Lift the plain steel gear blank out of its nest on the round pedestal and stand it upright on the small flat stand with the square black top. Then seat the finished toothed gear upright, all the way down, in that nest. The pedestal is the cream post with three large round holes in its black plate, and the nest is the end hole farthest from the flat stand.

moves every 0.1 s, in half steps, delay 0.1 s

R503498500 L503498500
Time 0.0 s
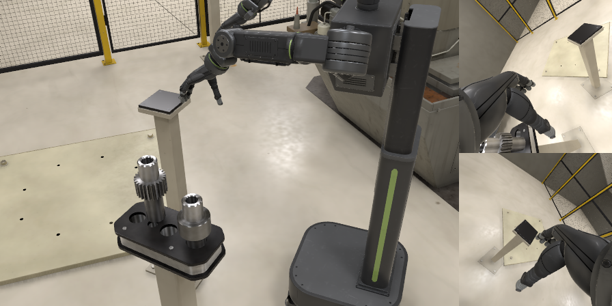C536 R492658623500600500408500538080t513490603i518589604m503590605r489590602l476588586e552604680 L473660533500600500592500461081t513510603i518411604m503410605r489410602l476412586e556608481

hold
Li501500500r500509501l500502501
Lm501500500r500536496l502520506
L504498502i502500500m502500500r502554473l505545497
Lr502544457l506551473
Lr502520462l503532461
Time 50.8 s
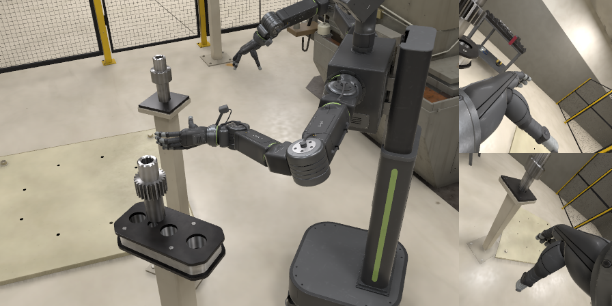C536 R506707688500600500401500513080t513490603i518589604m503590605r489590602l476588586e596654720 L448690547427501568568500573081t512525594i518396595m503396596r490395593l476399575e541677478

L544496408501484502500
L548496410501484502500e589486479
L554496408500484500500e590466484
L560492409500484500500e591450492
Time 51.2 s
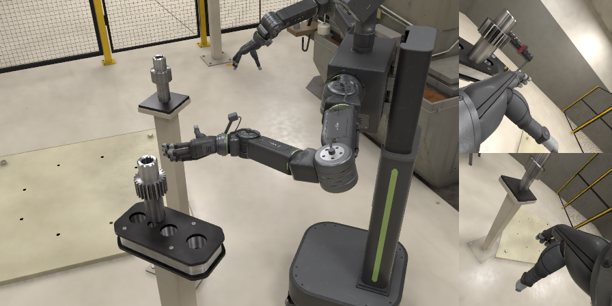C536 R506707688500600500401500513080t513490603i518589604m503590605r489590602l476588586e596654720 L455689531421500561561500579081t512525594i518396595m503396596r490395593l476399575e557678474

L564492408498484501500e594440496
L567494409498484501500
L564496405498484501500
L560496406500484500500
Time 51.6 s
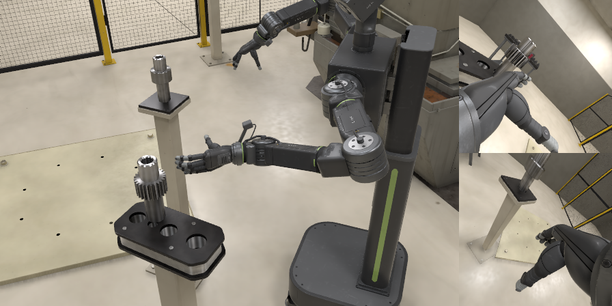C536 R506707688500600500401500513080t513490603i518589604m503590605r489590602l476588586e596654720 L465688515415501553553500585081t512525594i518396595m503396596r490395593l476399575e573669473

L548496407500484500500e573474515
L534496411500484500500e552474514
L513498416500486500500
L495500422500488500500
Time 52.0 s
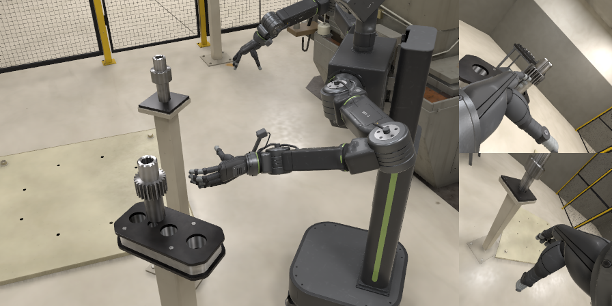C536 R506707688500600500401500514080t513490603i518589604m503590605r489590602l476588586e596654720 L473688499411501545545500589081t512525594i518396595m503396596r490395593l476399575e586664475

L484500427
L479500431501494502500
L477498435
L475498439500496500500e486516495
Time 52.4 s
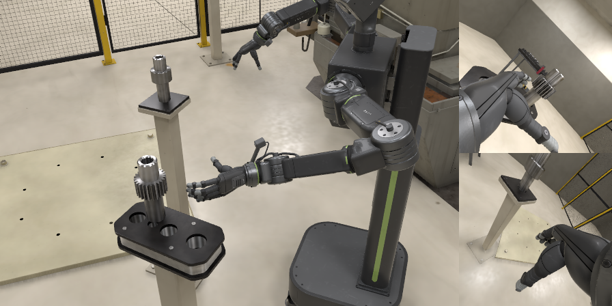C536 R506707688500600500401500513080t513490603i518589604m503590605r489590602l476588586e596654720 L471688486409500541541500591081t512525594i518396595m503396596r490395593l476399575e587664475

L474500445
L475502449
L476502453
L478502459
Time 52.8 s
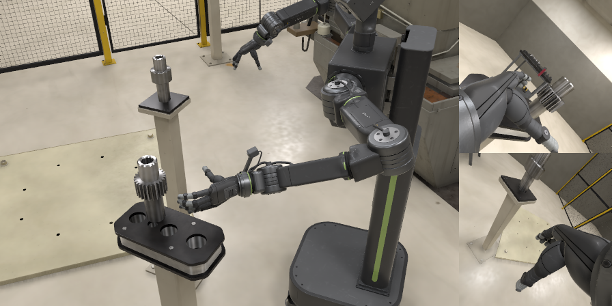C536 R506707688500600500401500513080t513490603i518589604m503590605r489590602l476588586e596654720 L466688476408500540540500592081t512525594i518396595m503396596r490395593l476399575e585667474

L479502465
L484500472500498500500
L487498479
L491496484
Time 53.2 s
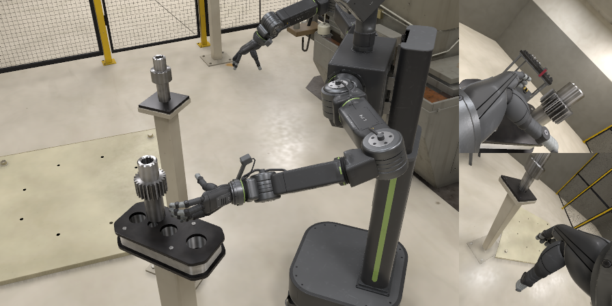C536 R506707688500600500401500513080t513490603i518589604m503590605r489590602l476588586e596654720 L462689470408500539539500592081t512525594i518396595m503396596r490395593l476399575e582669474

hold
hold
hold
hold
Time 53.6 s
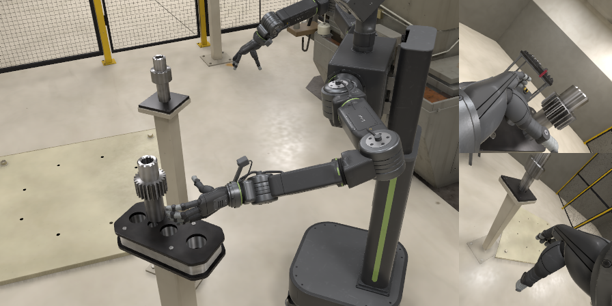C536 R506707688500600500401500514080t513490603i518589604m503590605r489590602l476588586e596654720 L460689468408500539539500592081t512525594i518396595m503396596r490395593l476399575e580669473

hold
hold
L502498503
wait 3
L500498503t500499501i500504502m500504502r500504502l501503503
L495498504t500494504i500506504m500506504r500506504l501505504
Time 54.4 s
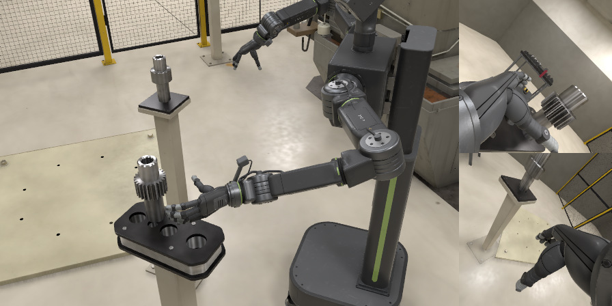C536 R506707688500600500401500513080t513490603i518589604m503590605r489590602l476588586e596654720 L460689468408501539539500592081t512525594i518396595m503396596r490395593l476399575e580669473

L488498507t500491506l501505504
L480498510t500497502i500504503m500505503r500505503l500504504
L474496512i500504503m500504503r500504503l500503503
L471496514t500501500m500503502e466500498
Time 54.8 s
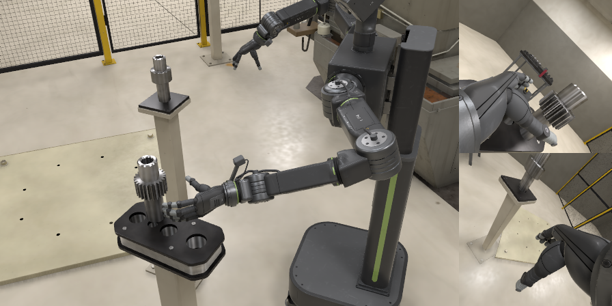C536 R506707688500600500401500514080t513490603i518589604m503590605r489590602l476588586e596654720 L458689469408501539539500592081t512519599i518403599m504403601r490402598l477405580e578668473

L469496515t500498501e466504498
L470498517t500497502
L470496517t500496501i500503501m500502500
L470498517t500498501i500501500m500501500
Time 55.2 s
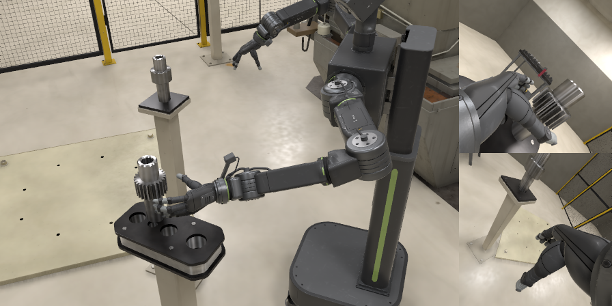C536 R506707688500600500401500513080t513490603i518589604m503590605r489590602l476588586e596654720 L452688471408500539539500592081t512517600i517405601m504405602r490404599l477407582e572668473

L469498515
L469496515m500499500
L471498514
L472498513i500499500
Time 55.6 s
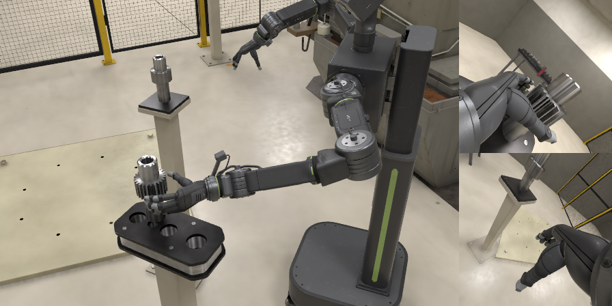C536 R506707688500600500401500514080t513490603i518589604m503590605r489590602l476588586e596654720 L446688474408501539539500592081t512516601i517406601m504405602r490404600l477407582e567668473

L480498510
L488498507
L495498504
hold
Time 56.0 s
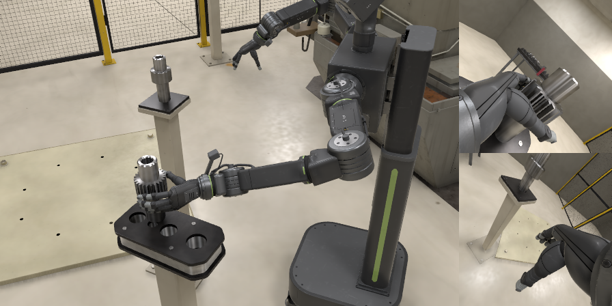C536 R506707688500600500401500513080t513490603i518589604m503590605r489590602l476588586e596654720 L443688475408500539539500592081t512516601i518405601m504405602r490404600l477407582e562668473

hold
hold
L501498502t500495503i500507504m500505503r500507503l500508505
L500500500
Lt500494503m500505503r500506502l500506504
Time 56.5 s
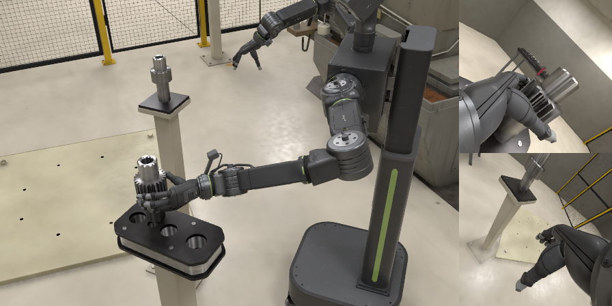C536 R506707688500600500401500514080t513490603i518589604m503590605r489590602l476588586e596654720 L442688475408501539539500592081t512514602i517409603m504407604r490408601l477411585e562668473

Lt500494502i500503501m500506501r500505500l500501501
Li500502501m500506500r500505500
Li500505501r500505500l500502501
Lt500502499i500506501m500504500r500505500l500504502
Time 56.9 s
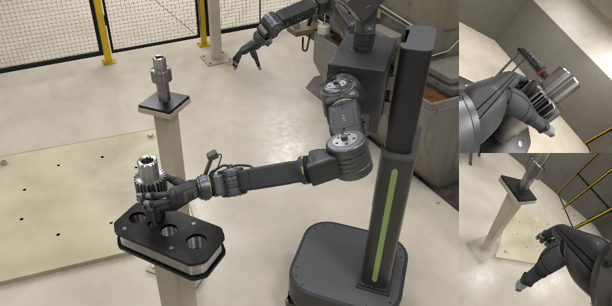C536 R506707688500600500401500513080t513490603i518589604m503590605r489590602l476588586e596654720 L442689475408501539539500592081t512508604i517412605m504414605r490415602l477414587e561669473

Li500501500m500505500r500505500
Lm500505500r500505500
Lm499500500r500505500l500502501
Lt500481503i500509501m500503500r500502500l500503502
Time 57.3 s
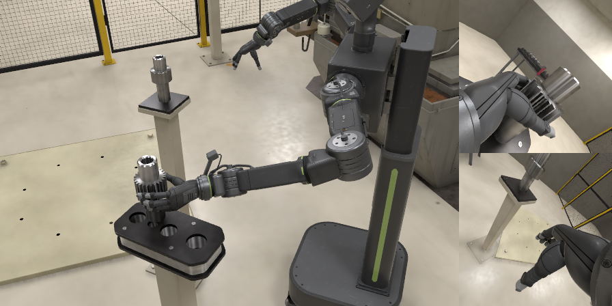C536 R506707688500600500401500513080t513490603i518589604m503590605r489590602l476588586e596654720 L442689475408501539539500592081t512510603i518414605m504418605r490421602l477418589e561669473

Lt501466502i500517502m500508500
Lt502456498i500523502m500511500
Lm500512500
Lt502460496i499523501m500514499r500501500l499500500
Lt502461496
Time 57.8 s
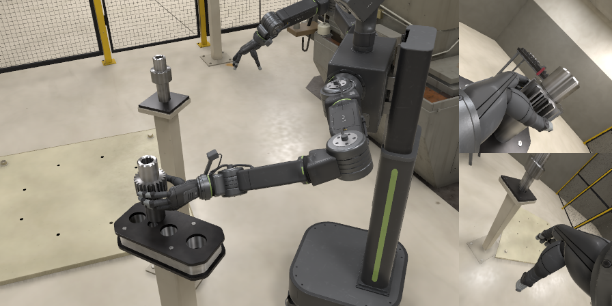C536 R506707688500600500401500514080t513490603i518589604m503590605r489590602l476588586e596654720 L442689476408501539539500592072t512502605i517418605m503418605r490423602l477423591e562669473

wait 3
Lt499488500i501508501m500512500r499513500l497499500
Lt500487500i501510501m500514500r498511501l497511503
Lm500513500r497509502l498514503
Li500508501m500511500r498507502l499514503
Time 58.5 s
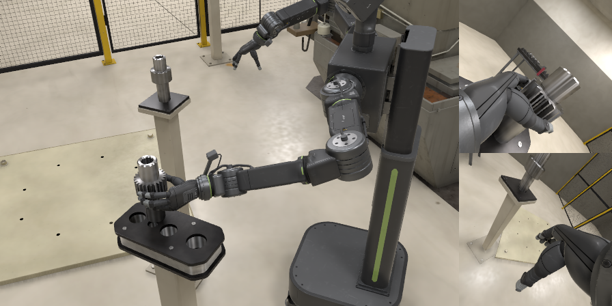C536 R506707688500600500401500513080t513490603i518589604m503590605r489590602l476588586e596654720 L442689475408500539539500592072t512504604i518419605m503419605r488433603l474429593e561669473

Lt499485500r498507502l499510501
Lr499508501l500513500
Lt499486500r500509500l500513500
Li500506500l501514500
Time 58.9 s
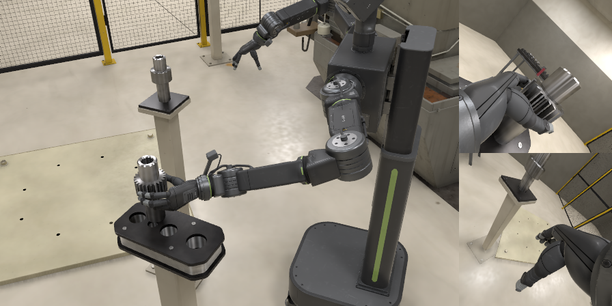C536 R506707688500600500401500513080t513490603i518589604m503590605r489590602l476588586e596654720 L442689475408501538538501592072t513505604i518419605m503420606r485435606l472437595e561669473

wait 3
L504496505
L505494504
L505492504
L505490504
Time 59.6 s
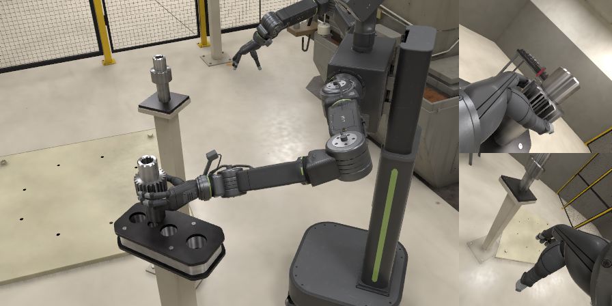C536 R506707688500600500401500513080t513490603i518589604m503590605r489590602l476588586e596654720 L442689475408501539539502592072t513505604i517420605m503421606r485436606l472438595e561669473

L506486505
L506482505
L505480506
L506478505
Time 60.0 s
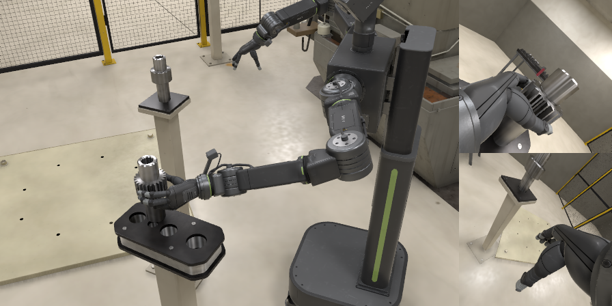C536 R506707687500600500401500514080t513490603i518589604m503590605r489590602l476588586e596654720 L442688475408501539539502592072t510505603i517420605m502421606r485436606l469438595e562668473

L506476505
L506476505
L505472504
L505472504t505486501i500506501m501510500
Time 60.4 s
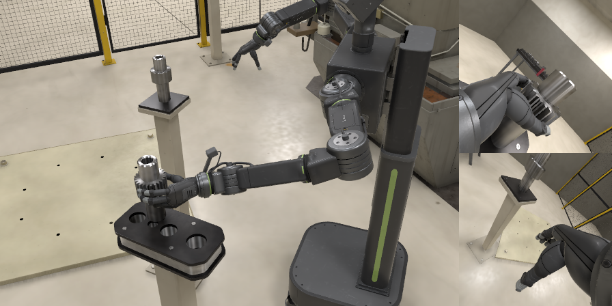C536 R506707687500600500401500513080t513490603i518589604m503590605r489590602l476588586e596654720 L442687475408501539539501592072t507505603i517420605m502421606r483436606l466438594e562667473

L506470501t505487501m501511500
L506470501i501507501l507510500
L506470501t504488500i501507500l507509500
L507466502i501507500m501511499
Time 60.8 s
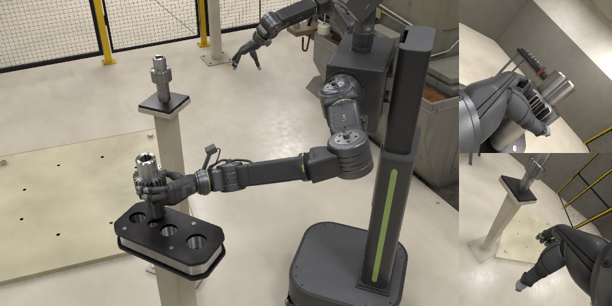C536 R506707687500600500401500514080t513490603i518589604m503590605r489590602l476588586e597654720 L441684475408501539539500592072t506506603i517420605m502421606r482437606l465439594e563667473

L505470504
Le500502500
hold
L507484502
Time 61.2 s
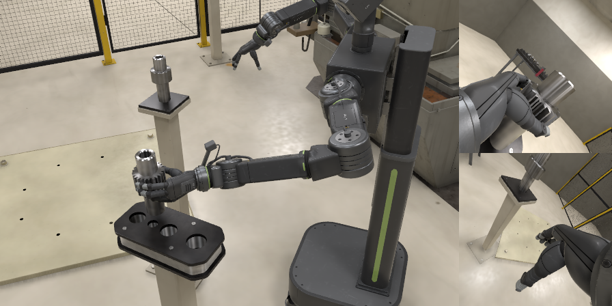C536 R506707687500600500401500513080t513490603i518589604m503590605r489590602l476588586e597654720 L441682475408501539539500592072t506505603i517420604m502421606r482437606l465439594e563666473

hold
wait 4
L508486504
L509484506
L512484506
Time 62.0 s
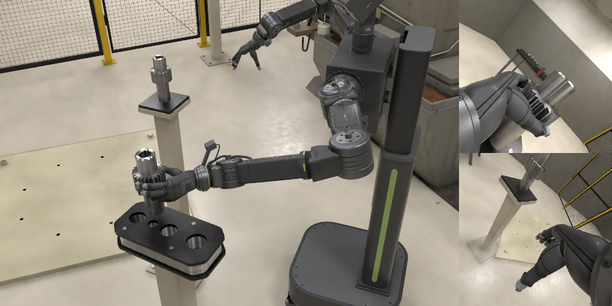C536 R506707687500600500401500513080t513490603i518589604m503590605r489590602l476588586e597654720 L441681475408500539539500592072t506505603i517420604m502421606r482437606l465439594e563666473

hold
L508486504
hold
hold
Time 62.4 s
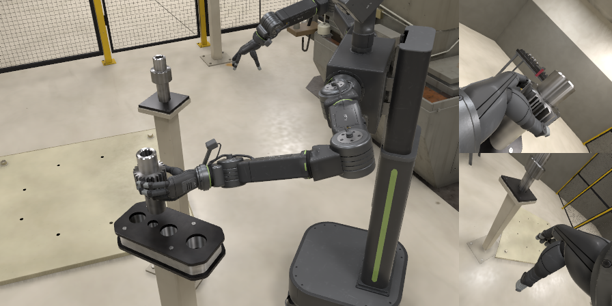C536 R506707687500600500401500514080t513490603i518589604m503590605r489590602l476588586e597654720 L442681475408500539539500592072t506505603i517420604m502421606r482437606l465439594e564666473

L508486501
L513486498
L518486494
L523486491
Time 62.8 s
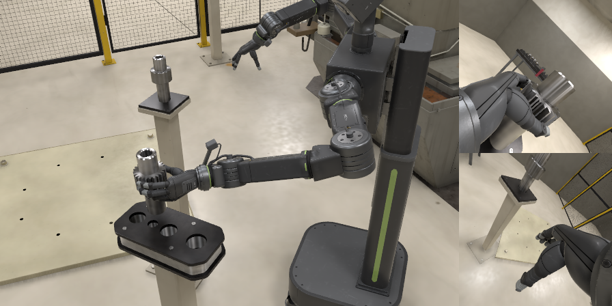C536 R506707687500600500401500513080t513490603i518589604m503590605r489590602l476588586e597654720 L442681475408500539539500592072t506505603i517420604m502421606r482437606l465439594e564666473

L527486485498502501500
L533488481
L537488475496502501500
L540488473
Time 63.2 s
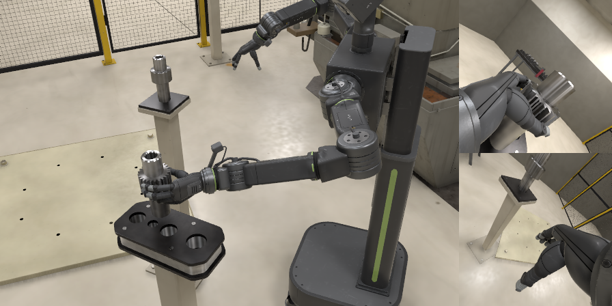C536 R506707687500600500401500514080t513490603i518589604m503590605r489590602l476588586e597654720 L446681472408500540540501592072t506505603i517420604m502422606r482437606l465439594e568666473

L540488473496502501500
L543486474
L543488474496502501500
L543486474
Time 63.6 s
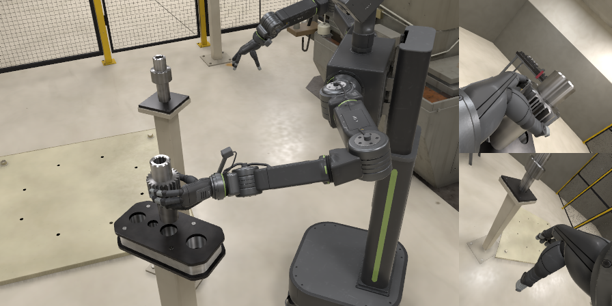C536 R506707687500600500401500513080t513490603i518589604m503590605r489590602l476588586e597654720 L452681467409501540541503591072t505506603i517421604m502422606r482437606l466439594e574668473

L543488474498502501500
L543488474
L541492475500502500500
L541492475
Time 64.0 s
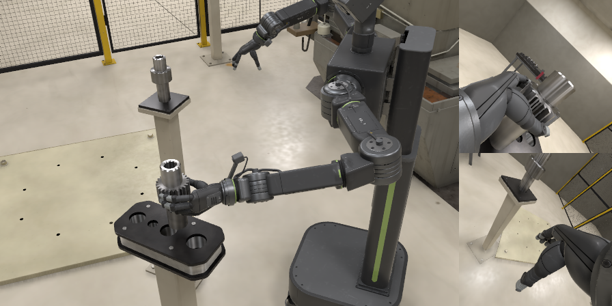C536 R506707687500600500401500513080t513490603i518589604m503590605r489590602l476588586e597654720 L458681462409501541541504591072t505506603i517421604m502422606r482437606l466439594e580671473

L538494474500502500500
L538492474
L538492477498502501500
L536490481
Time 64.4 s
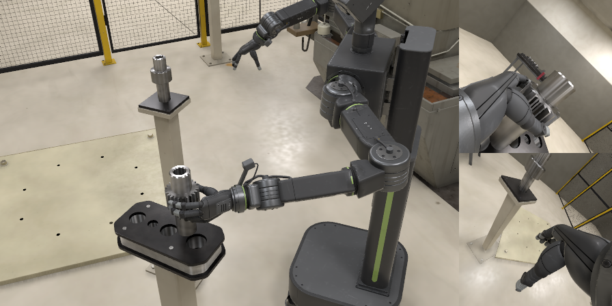C536 R506707687500600500401500513080t513490603i518589604m503590605r489590602l476588586e597654720 L464682457409501542542504591072t505506603i517421604m502422606r482437606l466439594e586677474

L531492482
L527490485500502500500
L520492490
L515490494
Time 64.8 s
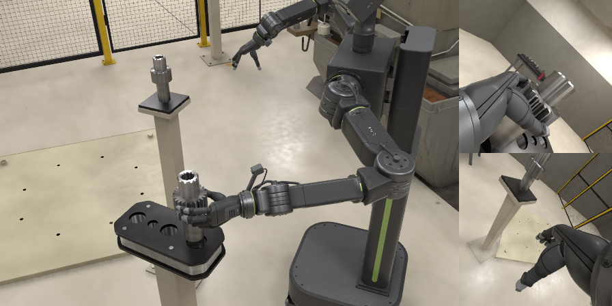C536 R506707687500600500401500513080t513490603i518589604m503590605r489590602l476588586e596654720 L468683453410501543543504590072t505506603i517421604m502422606r482437606l466439594e590684476

hold
hold
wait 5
L505490504
L505492504
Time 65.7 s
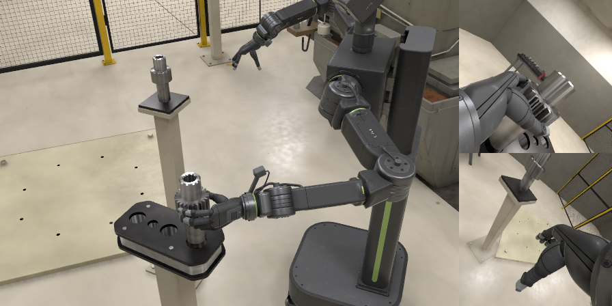C536 R506707687500600500401500514080t513490603i518589604m503590605r489590602l476588586e596654720 L469683452410501544543504590072t505506603i517421604m502422606r482437606l466439594e590687477

L505494504
L505494504
L505496504
L507496502
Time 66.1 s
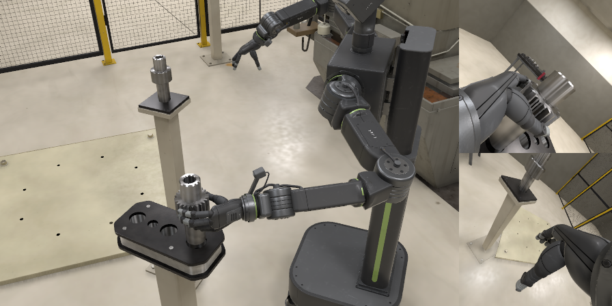C536 R506707687500600500401500514080t513490603i518589604m503590605r489590602l476588586e596654720 L469684452410501544544504590072t505506603i517421604m502422606r482437606l466439594e590688477

L507496502
L507496502
L505496504
L505496504
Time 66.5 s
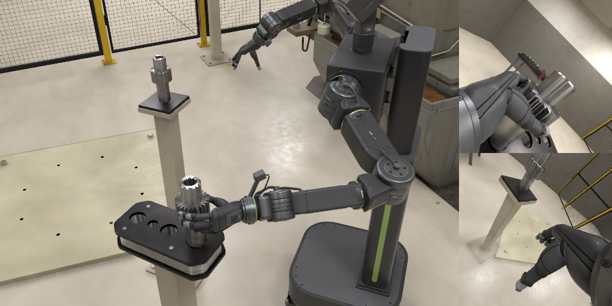C536 R506707687500600500401500513080t513490603i518589604m503590605r489590602l476588586e596654720 L469686452410501544544504590072t505506603i517421604m502422606r482437606l466439594e590690477

L508494504
L508494504
hold
L505490504
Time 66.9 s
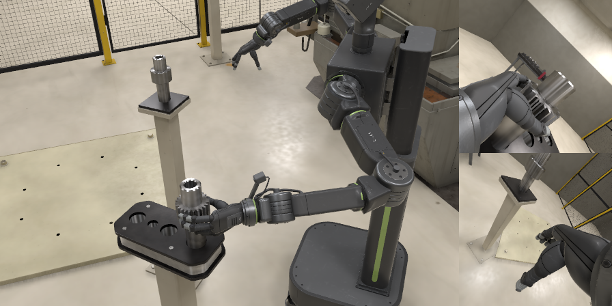C536 R506707687500600500401500513080t513490603i518589604m503590605r489590602l476588586e596654720 L469687452410501543543504590072t505506603i517421604m502422606r482437606l466439594e590692478

hold
hold
hold
L505490504
L505494504
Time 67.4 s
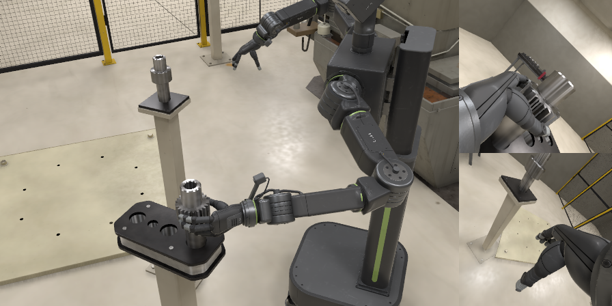C536 R506707687500600500401500514080t513490603i518589604m503590605r489590602l476588586e596654720 L469688452410501543543504590072t505506603i517421604m502422606r482437606l466439594e590692478

L505500504
L505504504
L505506504
L505506504
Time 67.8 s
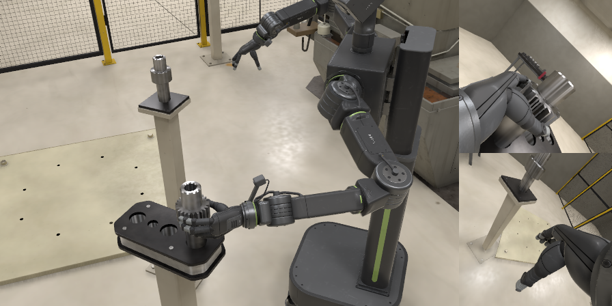C536 R506707687500600500401500514080t513490603i518589604m503590605r489590602l476588586e596654720 L469690452410501544544504590072t505506603i517421604m502422606r482437606l466439594e590694478

L504506502
L504508502
L505506504
L505506506
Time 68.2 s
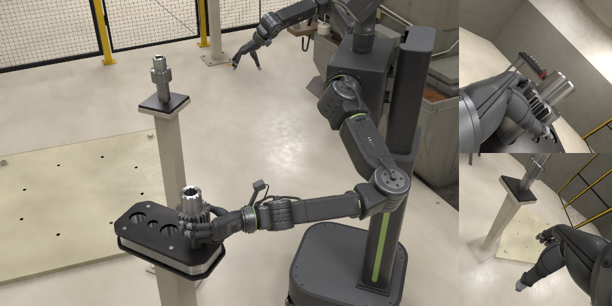C536 R506707687500600500401500513080t513490603i518589604m503590605r489590602l476588586e596654720 L469693452410501543543504590072t506506603i517421604m502422606r482437606l466439594e589698479

L505506506
L506504505
L508502504
L508500504
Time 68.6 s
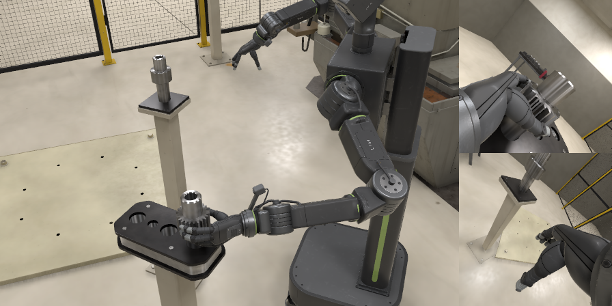C536 R506707687500600500401500514080t513490603i518589604m503590605r489590602l476588586e596654720 L469696452410501543543504590072t506506603i517421604m502422606r482437606l466439594e588702481

L508498504
L508496504
L505496504
L504496502
